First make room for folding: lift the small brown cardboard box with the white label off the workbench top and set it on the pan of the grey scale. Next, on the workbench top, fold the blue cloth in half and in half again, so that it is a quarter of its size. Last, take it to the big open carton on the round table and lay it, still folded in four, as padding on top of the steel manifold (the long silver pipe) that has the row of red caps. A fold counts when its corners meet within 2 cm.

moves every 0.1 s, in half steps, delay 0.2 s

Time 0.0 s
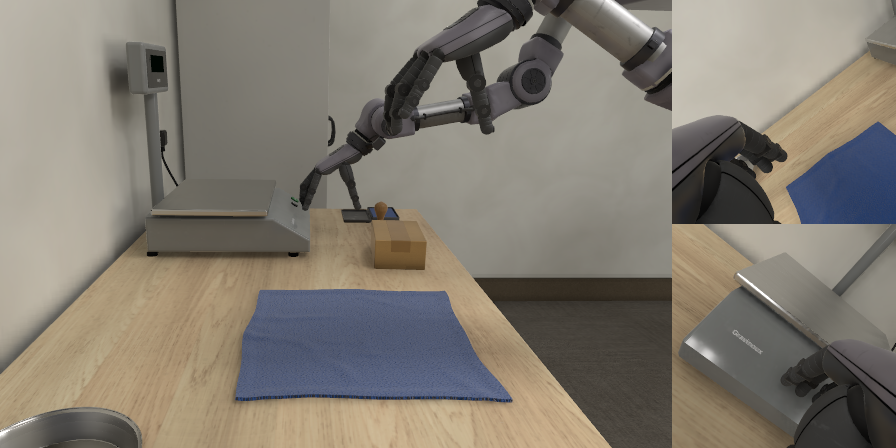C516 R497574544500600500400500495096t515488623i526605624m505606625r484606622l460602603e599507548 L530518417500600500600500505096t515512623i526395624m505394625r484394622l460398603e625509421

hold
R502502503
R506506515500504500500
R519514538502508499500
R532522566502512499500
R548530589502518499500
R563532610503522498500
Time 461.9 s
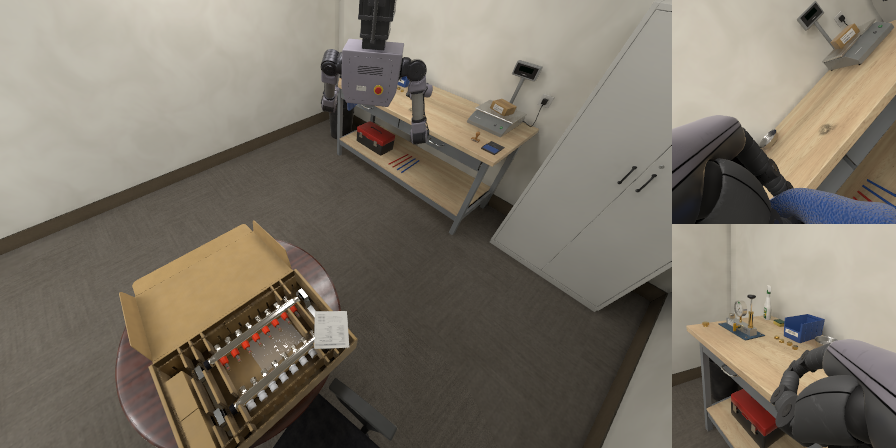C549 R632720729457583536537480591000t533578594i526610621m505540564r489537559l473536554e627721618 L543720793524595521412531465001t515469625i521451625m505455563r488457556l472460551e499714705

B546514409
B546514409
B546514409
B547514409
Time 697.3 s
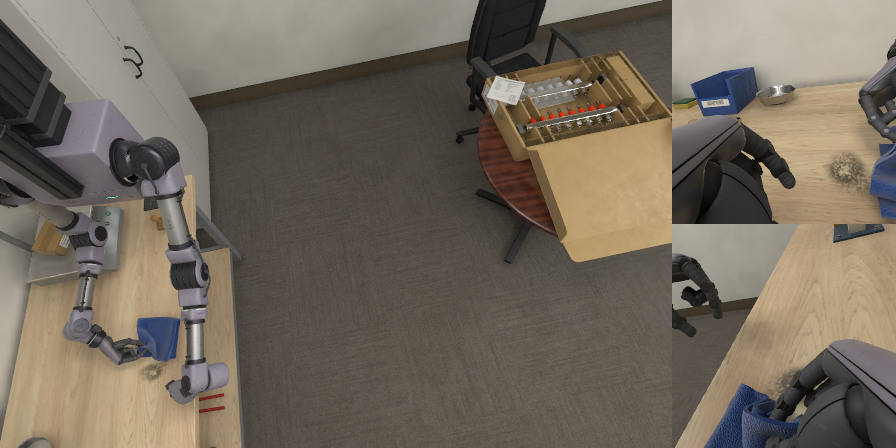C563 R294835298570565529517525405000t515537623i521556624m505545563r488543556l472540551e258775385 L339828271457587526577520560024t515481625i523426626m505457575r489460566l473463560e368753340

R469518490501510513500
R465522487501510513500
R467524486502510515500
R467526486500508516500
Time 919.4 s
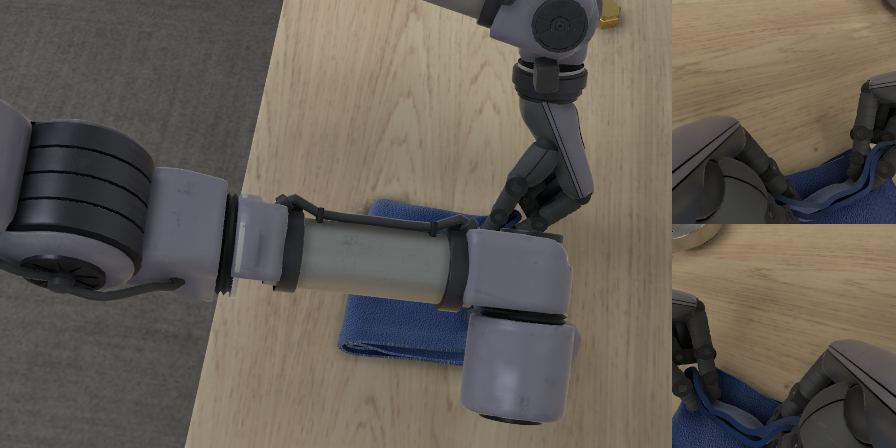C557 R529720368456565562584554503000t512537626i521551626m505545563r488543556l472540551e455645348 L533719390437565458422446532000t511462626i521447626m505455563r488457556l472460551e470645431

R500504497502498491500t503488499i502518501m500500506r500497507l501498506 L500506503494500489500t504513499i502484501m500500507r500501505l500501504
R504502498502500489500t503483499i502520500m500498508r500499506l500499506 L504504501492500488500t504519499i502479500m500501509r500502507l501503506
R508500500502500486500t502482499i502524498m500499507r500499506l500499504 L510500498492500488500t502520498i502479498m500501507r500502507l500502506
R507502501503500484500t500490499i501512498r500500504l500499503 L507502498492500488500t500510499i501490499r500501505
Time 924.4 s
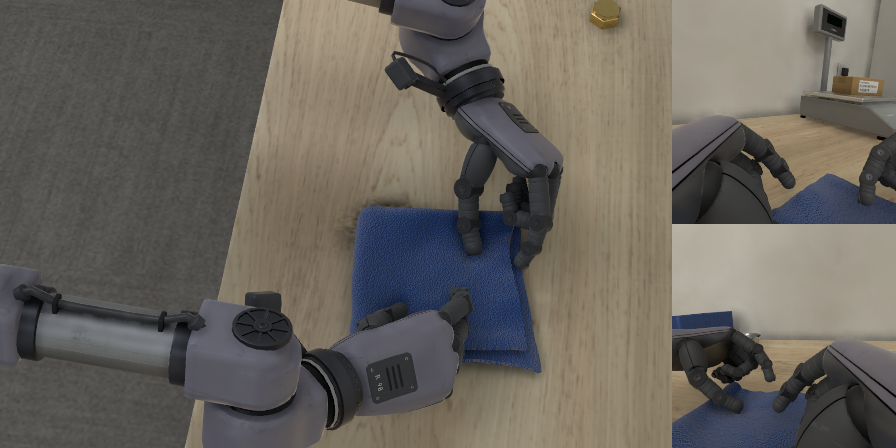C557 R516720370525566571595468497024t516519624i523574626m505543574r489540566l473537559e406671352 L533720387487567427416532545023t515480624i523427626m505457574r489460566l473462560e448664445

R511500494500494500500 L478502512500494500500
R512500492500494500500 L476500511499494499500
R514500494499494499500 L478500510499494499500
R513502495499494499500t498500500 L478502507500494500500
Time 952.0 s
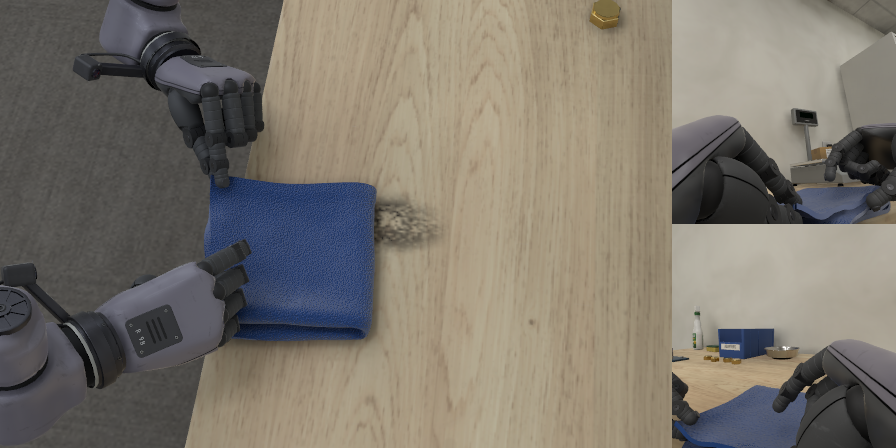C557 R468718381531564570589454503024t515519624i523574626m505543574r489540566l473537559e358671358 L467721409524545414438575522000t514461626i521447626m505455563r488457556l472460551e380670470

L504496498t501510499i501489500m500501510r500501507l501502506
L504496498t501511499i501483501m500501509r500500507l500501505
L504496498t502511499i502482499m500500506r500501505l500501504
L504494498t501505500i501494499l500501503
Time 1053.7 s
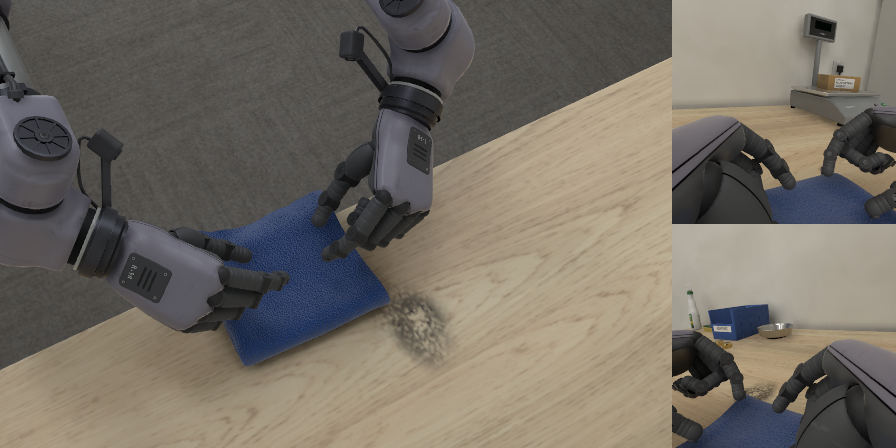C560 R489669333564569534565474429023t515520624i523573626m505543575r489540566l473538559e409622404 L507669344439569461471526592023t515480624i523427626m505456575r489460566l473462560e491624453

R498518502 L500518502
R498512500 L498512502500500500500
R500508498 L500508500
R500506498 L500506500t500501500
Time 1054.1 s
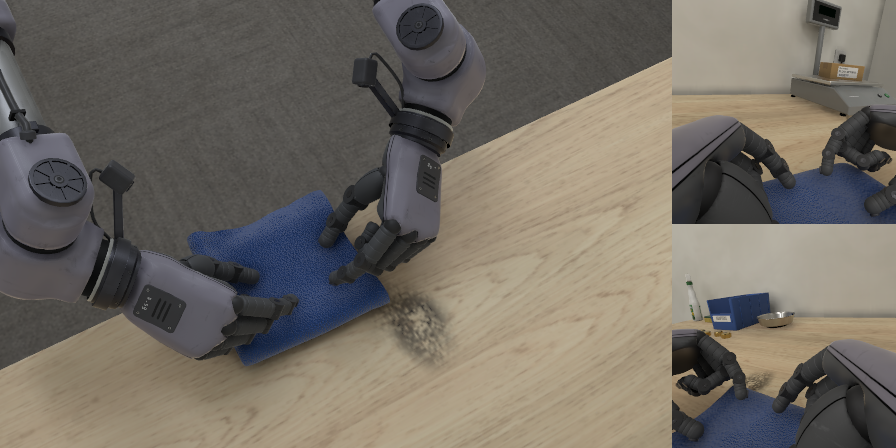C560 R491674331562569537567478429024t515520624i523573626m505543575r489540566l473538559e411620397 L509674341437569465472522593023t515480625i523427626m505457575r489460566l473462560e495622448

L500504500
hold
Rt499499500 Lt499501500
Rt498499500
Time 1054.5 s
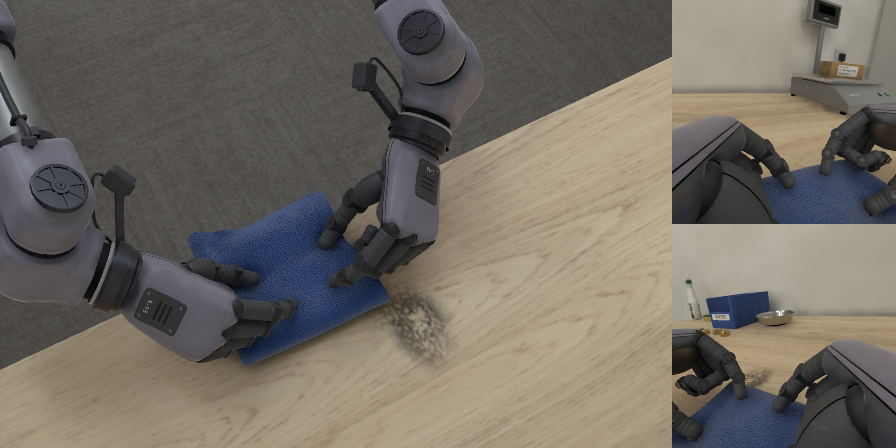C560 R491675330562569537567478429024t516520625i523573626m505543575r489540566l473538559e411620397 L509675341437569465472522593024t516480625i523427626m505457575r489460566l473462560e495622447

hold
R502500500 L500502500
R504502497 L502502498500498500500t498501500
R505500495500498500500 L503502495
R505500493 L503500493500496500500t498501499
R504500491500498500500 L505500493
R505502493500498500500 L503500495t498500499
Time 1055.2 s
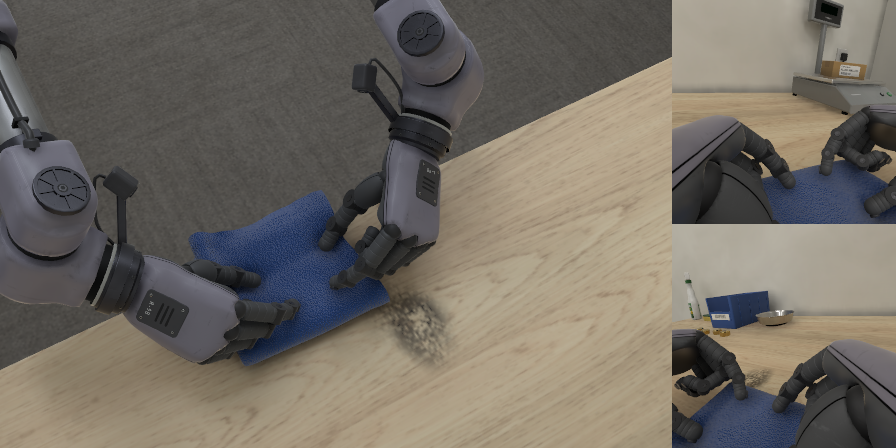C560 R491675330562569537567478429025t515519625i523573626m505543575r489540566l473538559e411619396 L509675341437569464471522593024t516481625i523427626m505457575r489460566l473462560e496622447

R505500493t498501500 L503500495
hold
L502502498
Rt498501499 Lt498499501
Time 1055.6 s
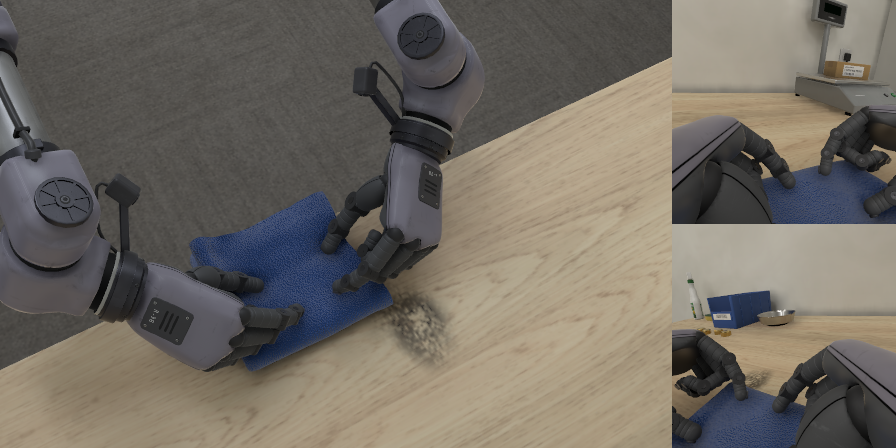C560 R492675329561569538568478430025t515518625i523573626m505543575r489540566l473538559e412618393 L510675340438569464470522593025t515482624i523427626m505457575r489460566l473462560e496622446

hold
hold
R498480502498500498500t498500500i500501500 L499480504498498500500t498500500i500499500
R495462507495500497500t498496500i500504500 L496462509496498499500t497504500i500496500
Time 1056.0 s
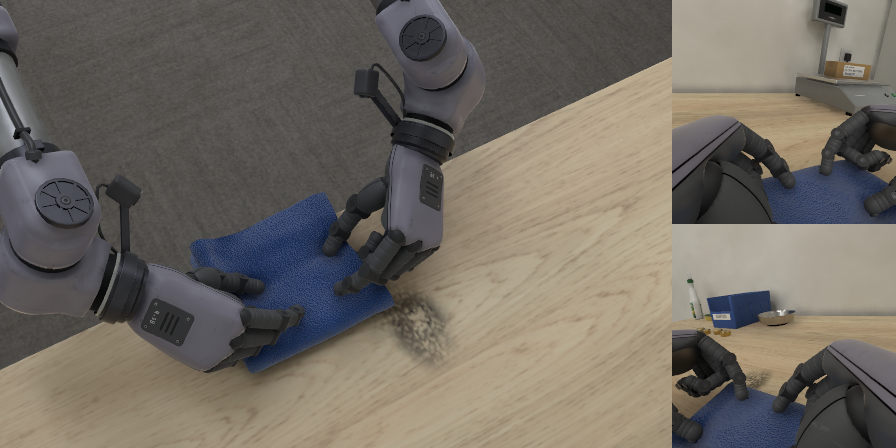C560 R492675328561569538568478430024t515520624i523573626m505543575r489540566l473538559e412618393 L510675339438569463470522593024t515481624i523427626m505457575r489460566l473462560e496621446

R488462523489504494500t499491500i501508500 L490460522489496494500t498509500i501492500
R482472536484508491500t501489501i501510500 L484470534484494489500t501511500i501490500
R476482547479510488500t502488501i501511500 L480480544479492488500t502511500i501489500
R474486548477512486500t501490500i501510499 L478484547477490486500t502510500i501490500
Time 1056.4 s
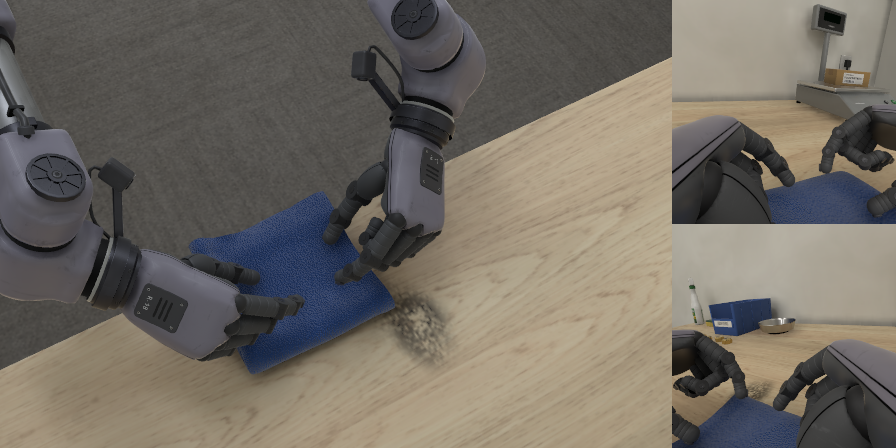C560 R491669330563569535567474430029t513516624i523577626m505543575r489540566l473538559e411620399 L509670341440569460469526591030t513484625i523423626m505457575r489460566l473462560e493623450

R474488548475512484500i501507500 L479488549475490484500
R474492548473512485500 L477492549473490485500
R474498546473512485500i500501500 L476496545473488485500
R476502543472514483500 L478500543473488485500
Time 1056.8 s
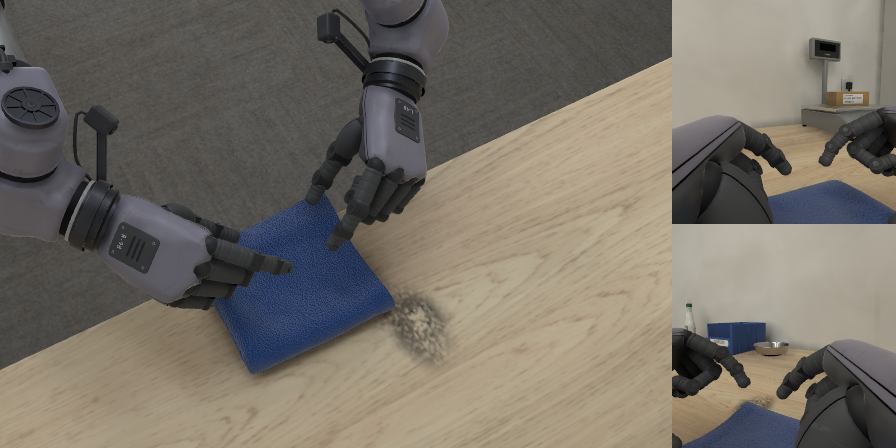C560 R486666339571568518559458431048t515503624i524590626m505543575r489540566l473538559e404625416 L506666350450568446467543584048t515497625i524410626m505457575r489460566l473462560e483626464

R475508541472514483500 L477508541470490483500
R477516539472514483500 L479516539470490483500
R480528534473512485500 L480528534473490485500
R483538528473512485500 L483538528475490484500
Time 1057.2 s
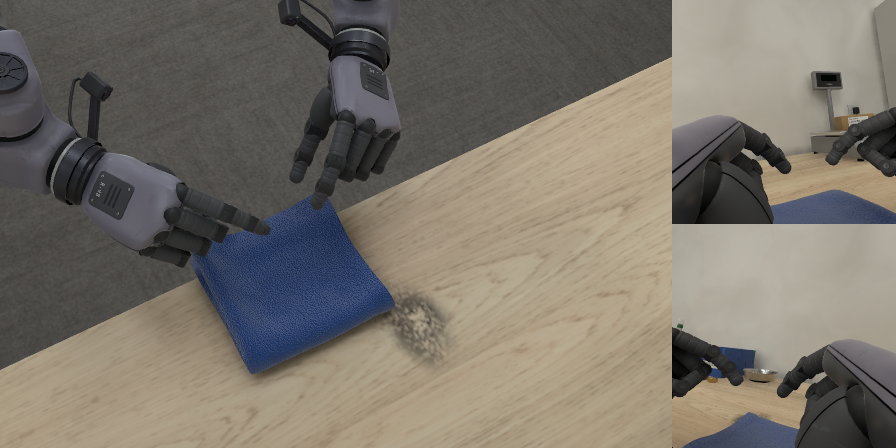C560 R481665347579562499547439436050t514502624i524591626m505543575r489540566l473538559e396626429 L501665358462561430467562571050t515498625i524409626m505457575r489460566l473462560e478626477

R486546521475512484500 L488544521475490486500
R488546514477510486500 L495544517477490486500
R491528506486508492500 L502528510
R496510501493502497500 L502510502493498497500
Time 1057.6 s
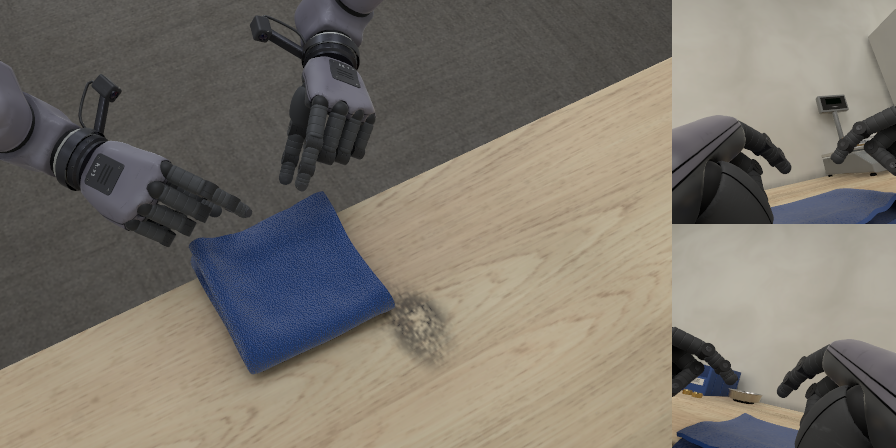C560 R478672352584551481534423446050t514502624i524591626m505543575r489540566l473538559e389626430 L498672364474551418470577557050t515498625i524409626m505457575r489460566l473462560e483626483

hold
hold
R506504497500506500500t501499500i500501500 L501504496502496498500t500503500i500497500
R509510496498510502500t500495500i500504500 L505510493503492495500t500507500i501493500
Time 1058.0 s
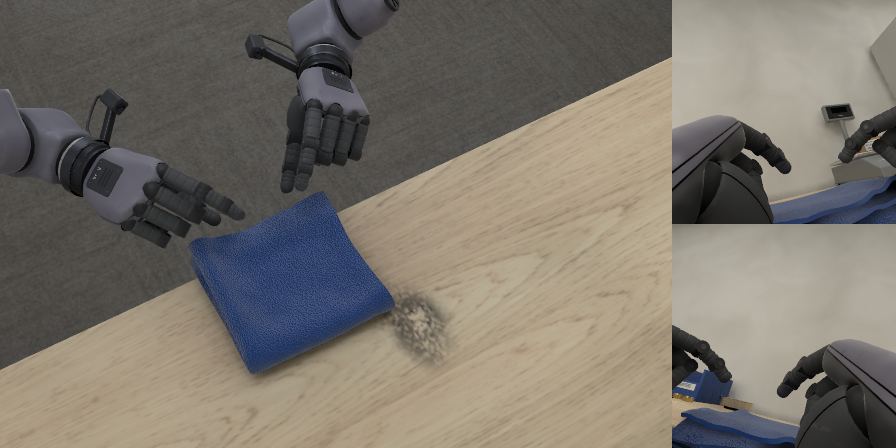C560 R477676353585547474530419450050t514502624i524591626m505543575r489540566l473538559e389627426 L498676365479546414471581550050t515498625i524409626m505457575r489460566l473462560e486626480

R511512492499512504500t501492500i501508500 L506514489503488495500t500509500i501490500
R508510488497512505500t500490500i501510500 L506512487501488496500t500510499i501490499
R509508484496512503500t500491499i501509499 L505508485501490496500
R511504484496510503500 L509504482503490495500
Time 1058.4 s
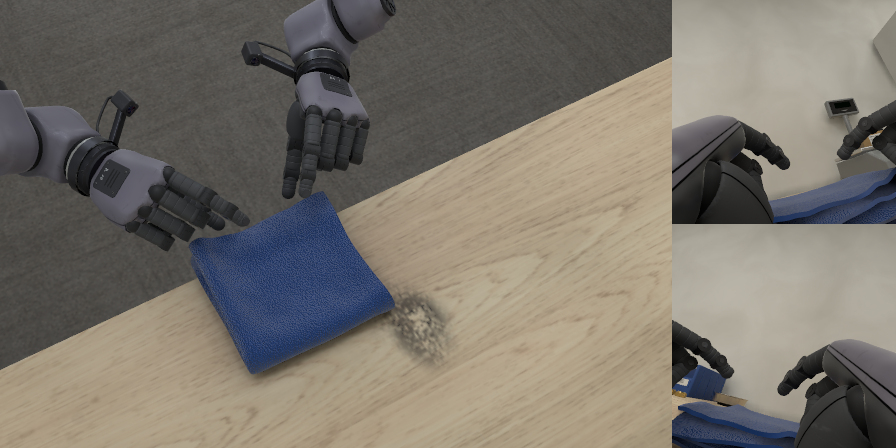C560 R478677352582548470528419449056t515498624i525595626m505543575r489540566l473538559e390627426 L499677364484548413471581550061t515505625i525402626m505457575r489460566l473462560e486627479

R515498481498506502500 L512500477
R514496479 L512496477500496498500
R514496477 L512494477
R512496477 L512496479
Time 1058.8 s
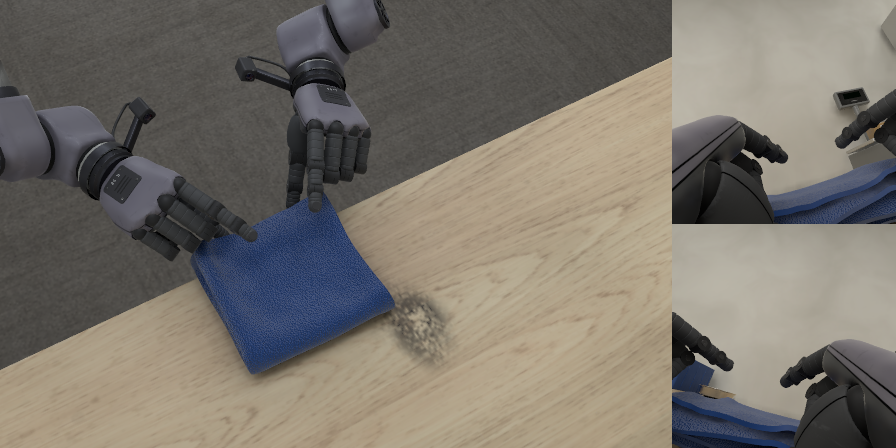C560 R480678348579549463527418449069t515489623i526604625m505543575r489540566l473538559e393627424 L501678360491549413470581549070t515511623i526396625m505457575r489460566l473462560e486627475

R509498482 L511498482
R507498484 L509500484
R506500489 L508500486
R506500489 L504500491
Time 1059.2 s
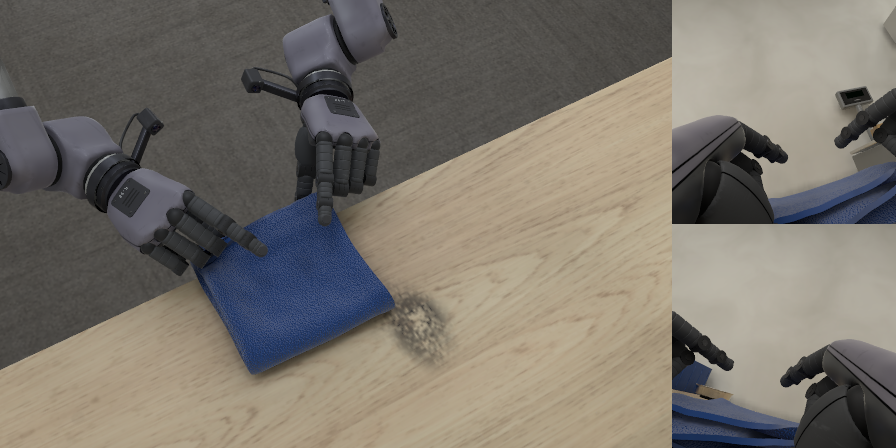C560 R483677344579549463527418449070t515489623i526604625m505543575r489540566l473538559e395626420 L504678356492549413470582549070t515511623i526396625m505457575r489460566l473462560e488627472

hold
hold
L500500500
hold
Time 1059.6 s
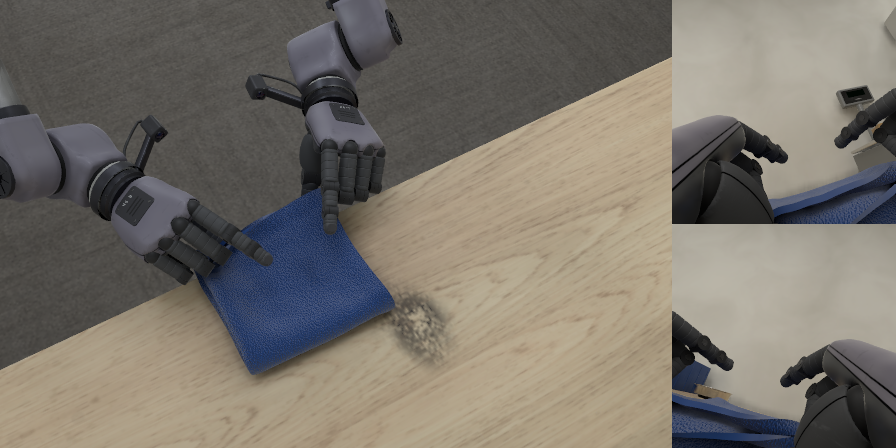C560 R484677341579549463527418449070t515489623i526604625m505543575r489540566l473538559e397626418 L505678354492549413470582549070t515511623i526396625m505457575r489460566l473462560e489627469

hold
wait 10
R497500505 L497500505
R494500511 L494500511
R489500518 L491500518
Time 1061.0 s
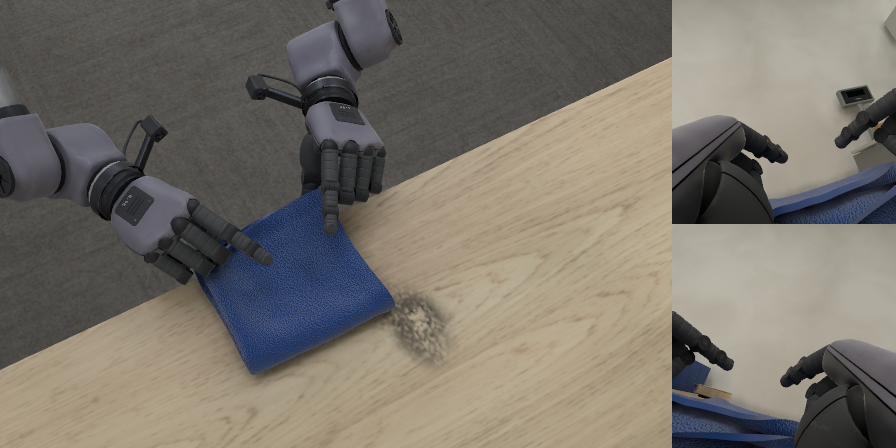C560 R484677342579549463527418449070t515489623i526604625m505543575r489540566l473538559e396626418 L505678354492549413470582549070t515511623i526396625m505457575r489460566l473462560e489627469

R488498521 L488498521
R486496525 L484496525
R483496530 L481496530
R480496536 L480496536
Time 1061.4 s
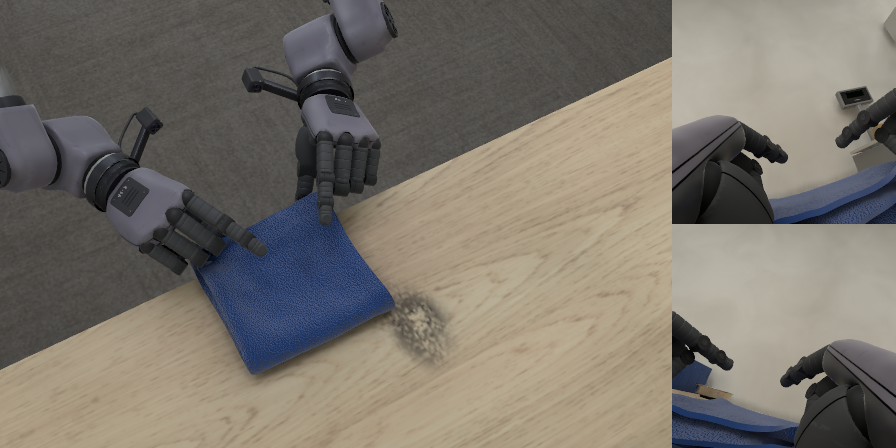C560 R482677345579549463527418449070t515489623i526604625m505543575r489540566l473538559e395627422 L503677357492549413470582549070t515511623i526396625m505457575r489460566l473462560e487627473

R478498537 L478498537
R480498536 L480498534
R483500530500500498500 L483500530
R491500518 L491500518
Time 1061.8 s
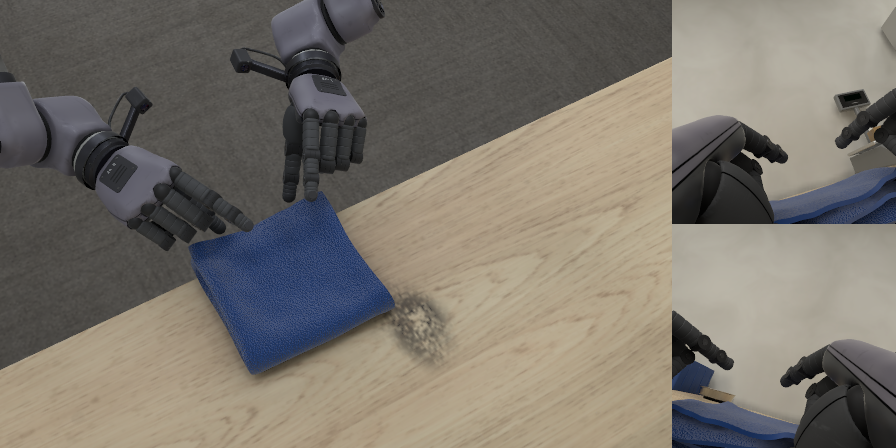C560 R479677351579549463527418449070t515489623i526604625m505543575r489540566l473538559e391626429 L499677363492549413470582549070t515511623i526396625m505457575r489460566l473462560e483626480

hold
hold
R500500498
hold
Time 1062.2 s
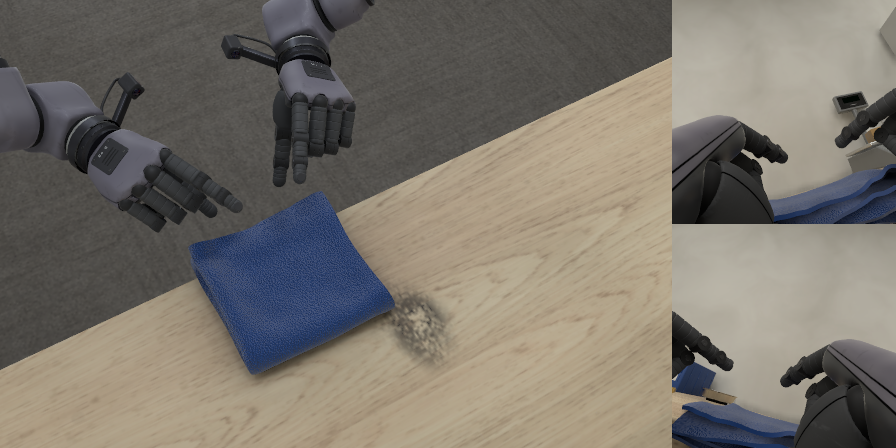C560 R476676356579548463526418449070t515489623i526604625m505543575r489540566l473538559e389626433 L497677368492549413470582549070t515511623i526396625m505457575r489460566l473462560e481626484

hold
Lt501496501i500497499m500501501r500500503l500500502
Lt502487503m500499503
Li501497499m500499503l500500502
Lt501488502i500497499m500499503r500499503l500500502
